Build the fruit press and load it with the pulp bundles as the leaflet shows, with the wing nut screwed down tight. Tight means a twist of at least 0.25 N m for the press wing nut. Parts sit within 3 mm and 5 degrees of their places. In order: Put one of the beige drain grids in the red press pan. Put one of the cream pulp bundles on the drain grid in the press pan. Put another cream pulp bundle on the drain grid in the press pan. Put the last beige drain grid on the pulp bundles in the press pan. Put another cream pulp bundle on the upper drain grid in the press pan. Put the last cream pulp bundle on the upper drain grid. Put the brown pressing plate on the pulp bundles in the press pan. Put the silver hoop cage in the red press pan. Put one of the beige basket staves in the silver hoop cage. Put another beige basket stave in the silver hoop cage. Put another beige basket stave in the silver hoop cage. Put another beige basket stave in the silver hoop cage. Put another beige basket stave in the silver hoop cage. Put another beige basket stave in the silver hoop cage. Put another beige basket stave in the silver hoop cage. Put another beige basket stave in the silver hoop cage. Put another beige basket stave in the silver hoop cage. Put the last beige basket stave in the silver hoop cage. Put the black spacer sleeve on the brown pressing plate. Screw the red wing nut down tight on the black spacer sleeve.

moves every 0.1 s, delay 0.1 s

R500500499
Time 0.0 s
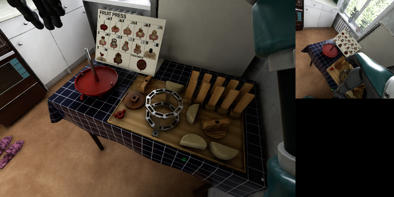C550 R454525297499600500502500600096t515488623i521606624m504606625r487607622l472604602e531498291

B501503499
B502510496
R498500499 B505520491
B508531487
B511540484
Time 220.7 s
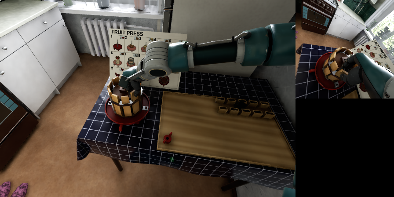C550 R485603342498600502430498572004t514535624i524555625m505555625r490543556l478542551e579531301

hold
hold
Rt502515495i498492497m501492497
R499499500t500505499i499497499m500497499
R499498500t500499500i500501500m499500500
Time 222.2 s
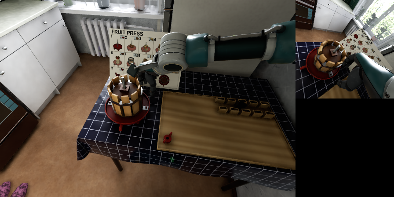C550 R502596344499600501456499590052t515513625i524580625m506580626r490541564l479540557e587526295

R559519506499533499500t500499500r500500501l500500502e523509485
R560520506499533499500r500500501e521512486
R560520506499533499500e518512487
R560520505499533499500e518514487
R561519505499533499500e515513488
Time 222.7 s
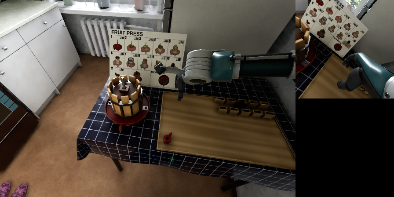C550 R535607348499600499516502599054t515512625i524581625m506581626r490540566l478539560e600531286

R561519506499533499500e513512490
R560519506499533499500e513518491
R560520506499533500500e512522492
R561519506499533500500
R560518506500533500500
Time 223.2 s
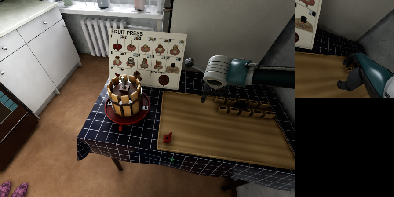C550 R568617352496600498570504571054t515512625i524581625m506581626r490540566l478539560e607540280

R560518505500533500500
R560519505499533500500e501510501
R560519505499532500500e498510505
R558518506500532500500e496512507
R555517505501531500500e494515510
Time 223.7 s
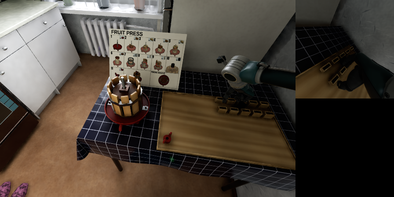C550 R601628356494600499598506518054t515512625i524581625m506581626r490540566l478539560e609547280

R544513504501525500500e493514511
R532508503500517500500e493510509
R516503501500509500500
hold
hold
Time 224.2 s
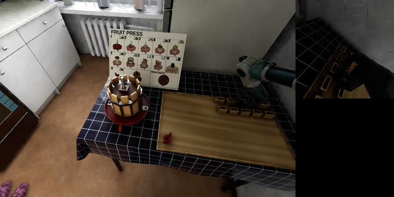C550 R619634358492600501598508484054t515512625i524581625m506581626r490540566l478539560e606552284

R499499499
R499501499t500503500i500497500m500496500
R498506500t500509500i500492500m500491500
R496511500501499499500t500512500i500488500m500487500
R496514499t500511500i500489500m500494500
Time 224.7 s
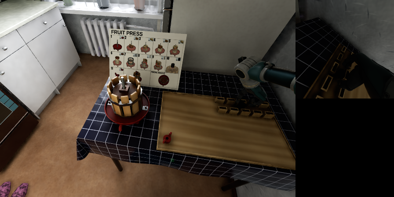C550 R618636358493600502598507484043t515517625i524576625m506575626r490540566l478539560e606553284

R498514499t500504500i500495500m500494499
R499508499t500499500i500499500m500498499
Rt501507498i499497499m500494498r500500499l501500499
Rt501516496i499493498m500492497r500500497l501500497
Rt502522494i499490498m500490497
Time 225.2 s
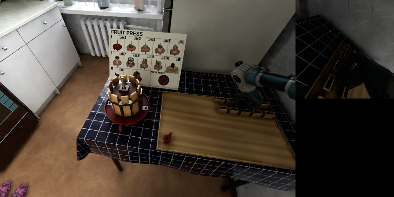C550 R618641358493600502599507485030t515523624i524568625m506569625r490540566l479539559e605556285

Rm500490497r500500497l501500497
Ri499490497m500489496r500500497l501500498
Rt501520494l501500498
Ri498490497r500500497l500500498
hold
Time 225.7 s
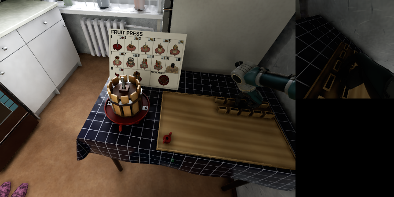C550 R618641358493600502599507485028t515524624i524567625m507568625r490540561l479539555e605556285

R499498499m499489497r500501497l500500498
hold
hold
Rr500501498l500501499
hold
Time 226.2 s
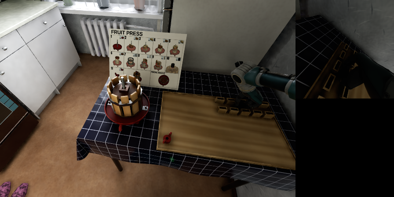C550 R618640358493600502599507485028t515525624i524567625m506568625r490541558l479540553e605556285

R499491499t501519495i499491498l500501499
R499478499
R492464499500498500500t501518495m500490496r500501499l500501499e503483496
R482455498500494500500i499492498
R467456498500489500500t501517496m500490497r499502499
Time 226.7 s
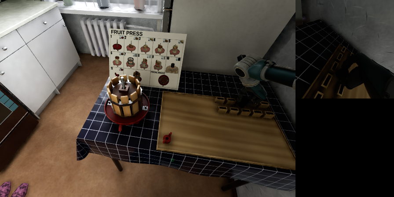C550 R616630358493600502599507487028t515525624i524567625m506568625r490542556l478541551e606551283

R451467498499483500500t501516496m500491497
R441476499499479500500e496486502
R438480499500478500500i499493498e493486506
R438481498500478500500e492488507
R438481498499478500500t501515496e489489510
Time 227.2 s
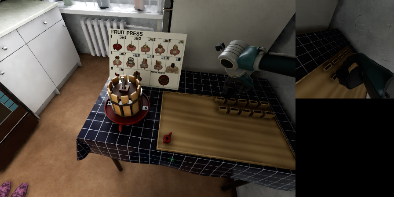C550 R588615357494600500598506521028t515524624i524567625m507568626r489543556l478542551e606542282

R438480498499478500500e487489512
R437480498500478501500e485488513
R437480498500478501500t501516496e483488514
R437480498500478500500t501517496i499492498e481489515
R438481498500478500500e478489516
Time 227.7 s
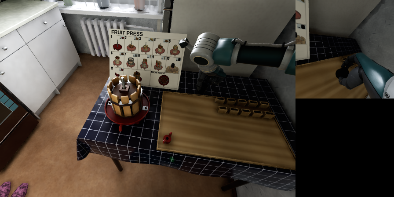C550 R555605356495600497581506559028t515524624i524567625m507568626r489543556l478542551e599536288

R438481498500478501500e475488516
R438480498500478501500e474489516
R437480498500478500500e472490516
R437480498500478500500e470491516
R437481498500478501500e469491514
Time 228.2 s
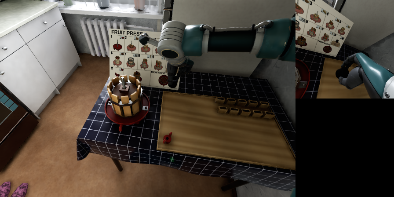C550 R522595355497600495550506586028t515524624i524567625m507568626r489543556l478542551e585529297

R438481498500478501500e468492513
R438480498500478500500e466494513
R438480498500478500500e465495512
R439482498500478501500e465496510
R448485498500482501500
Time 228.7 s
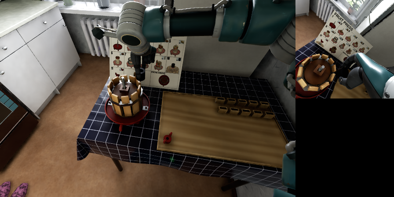C550 R489585354500600493511507599028t515524624i524567625m507568626r489543556l478542551e567525304

R462491498500487501500
R477496498500492501500
hold
R498498499501499500500
R500499499
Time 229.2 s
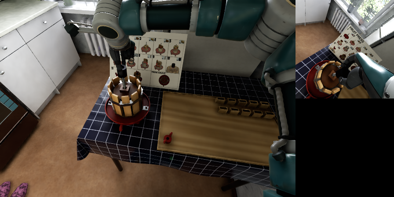C550 R475581354500600493494507600028t515524624i524567625m507568626r489543556l478542551e556524307

hold
hold
hold
R500500499
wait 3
R497503498502500501500t502516496i499493498
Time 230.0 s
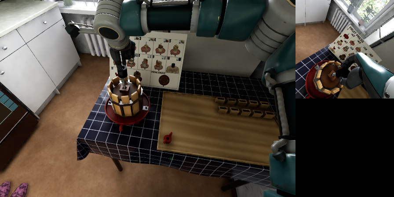C550 R475581354500600494493506600028t515524624i524567625m507568626r489543556l478542551e556525307

R496507497504500502500
R497510498
R499510499
R499506499
Rt502517495m499490496
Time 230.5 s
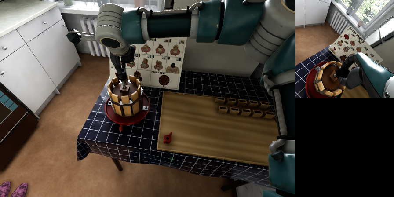C550 R474585354498600497493503600028t515524624i524567625m507568626r489543556l478542551e557526307

R499499498
hold
R499501499t502519495i498491498m500490496
R499509499t502520495m500489496
R499518499e498507503
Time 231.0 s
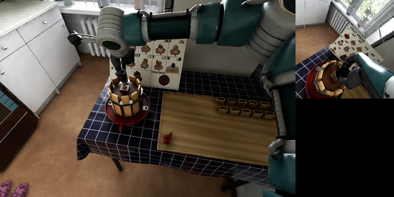C550 R474586353498600497493503600028t516524624i524567625m506568625r489543556l478542551e557527308

R499525499e498510504
R499526499t501519495e498511504
R499519499
R499510499t501518496i499492498m499490497
Rt501517496
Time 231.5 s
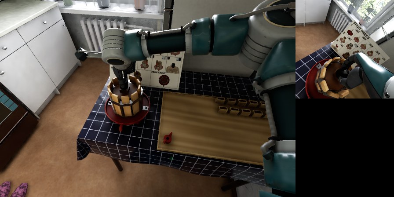C550 R474598353498600497493503600028t516524624i524567625m506568625r489543556l478542551e556531309

R499501499m500491497
Rt500517496
Rt500516496i499493498
Rt500512497i499495499m500494498
Rt500504499i500498499m500498499
R499500499t500499500i500501500m500501500
Rt500499500i500501500m500501500
R499499499t500499500i500502500m500502500
R499497498t500498500i500503500m500502500
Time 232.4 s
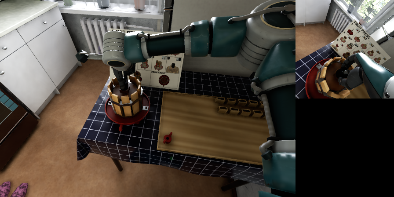C550 R474599354498600497493503600032t516522624i524569625m506569625r489543556l478542551e556532310

R499494499t500495500i500506500m500506500r500499501l500499501
R499484499t500490500i500511500m500511500
R501473497i500510500m500510500r500498506l501498505
R511467489500495500500i500507500r500499504l501499504
R522470479501488500500t499498500r500499507
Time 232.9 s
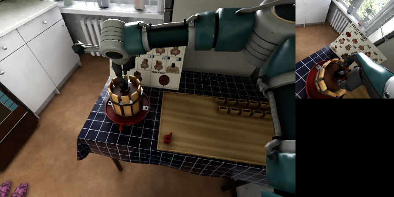C550 R475590353498600497493503600053t516513624i524580625m506581625r490541559l478540554e557529308

R535491470501482500500m500501500l501499503e551496482
R542513463500479500500r500499504e560507478
R545524460500477500500r500500502l501499502
R544526460501476500500l500500502
R544527460501477499500r500500501
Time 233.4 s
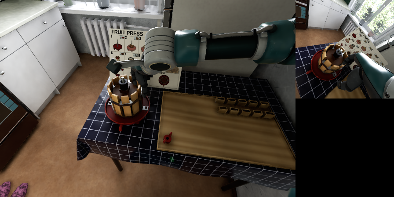C550 R495592336499600499458501591056t515512624i524582625m506582625r490540565l479538558e584529298

R543527460500477499500
R540532463500479500500e546526456
R534538468500482500500e538525459
R525543476500486500500e525525470
R516545485500491500500
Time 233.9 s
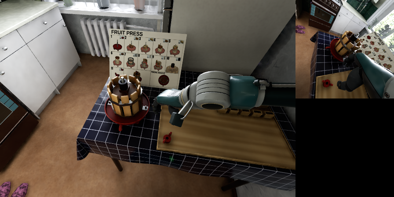C550 R517610318500600501427499568056t515512624i524582625m506582625r490540566l478539559e610543277

R508547491500495500500
R504547495
R501541498
R500532499500500500500
R499518499
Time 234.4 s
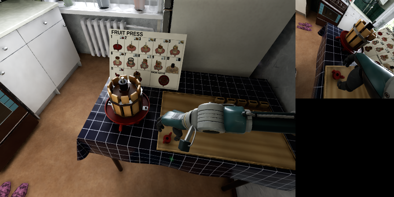C550 R520633314500600501423499563056t515512624i524582625m506582625r490540566l478539559e614557274

hold
hold
hold
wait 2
R499508499500501499500t500506500i500494500m500494500
R499516499500502499500t500511500i500489500m500489500
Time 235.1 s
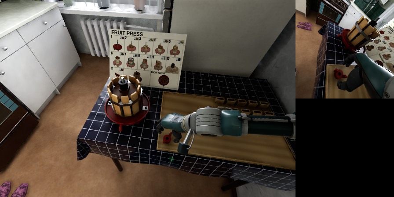C550 R521636314499600501423499563056t515512624i524582625m506582625r490540566l478539559e613559275

R500519499500502500500t500512500i500488500m500488500e498507503
R500516500t500511500i500488500m500488500e499505502
R499509500t500510500e499504501
Rt500505500i500495500m500495500e501502499
Rt501505498i499498499m500497498
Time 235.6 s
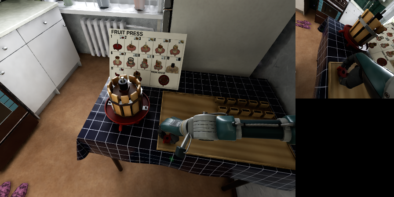C550 R521644315500600501424499565028t515525625i524567626m506567626r490540566l478539559e612563276

Rt502517494i498492497m500492496r500500497l501501498
Rt503528490i498487496m499487494
Rt503529489i498486495m499486494r500500497l501501497
Rt503529490i498485496m499486495r500500497
R499500499l500500498
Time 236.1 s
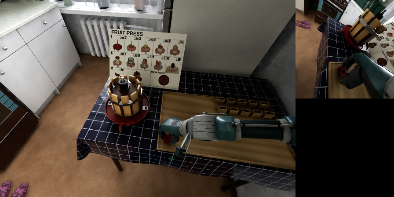C550 R521644315500600501424499565025t515526624i524566625m506566625r490540563l479540557e612563276

R499498499r500500497l500500498
R499486499i498485495l500500498
R499471500r500501497l500501498
R497455501500501500500
R493446504t503529489r500501497l500501498
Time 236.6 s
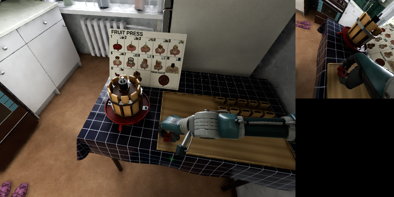C550 R521638314500600501424499565025t515526624i524566625m505566625r490541560l478540554e613560275

R485444510500503499500e493469509
R477447517500506499500e485469520
R468452526500508500500r500501499l500501499e476472529
R462458532500510500500e465474536
R458464535500511500500
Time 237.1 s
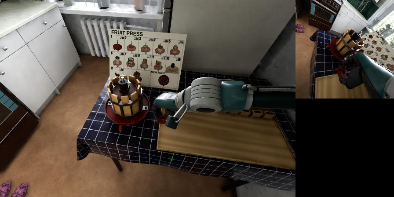C550 R512610322500600501430499571024t515526624i524566625m505566625r490542557l478541552e607545283

R456466536500512500500
R455467537501512500500
R455468536501512500500e451480527
R456468536501512500500e450480522
R459470534501511500500e451484518
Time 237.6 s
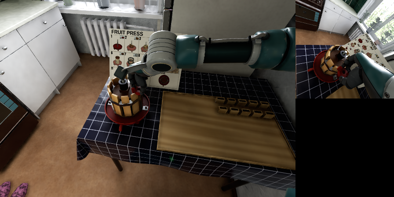C550 R489592341500600500447500585024t515527624i524566625m505566625r490542556l478542551e582533300

R468483525501508500500e463493513
R480497515501505500500e476500509
R491503507e489501504
Re498501501
hold
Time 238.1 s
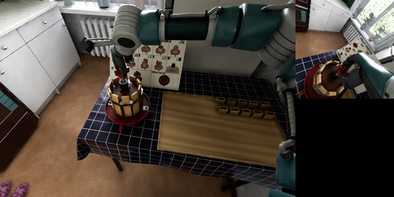C550 R475585353500600500458500591024t515527624i524566625m505566625r490542556l478542551e565529306

Rt502528490m501485494r500501499
hold
R499503498500501500500
R499506498
R499509498
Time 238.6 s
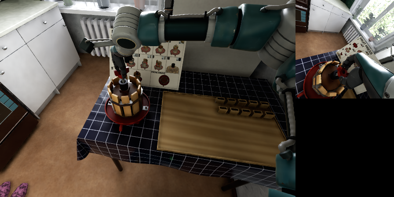C550 R475586353500600501459499591024t514526624i524565625m507566625r490543556l478542551e565529306

R499510498
hold
R500502498
hold
hold
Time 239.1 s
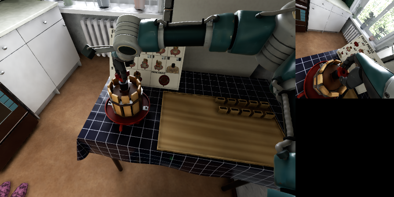C550 R475590353500600501459499591024t514527624i524565625m507567626r490543556l478542551e565531307

R499501498
R499503498500502500500t503527491m499485494
R499503498500515500500
R499502498500530500500
R499503499500540499500e466490504
R499503499500543499500
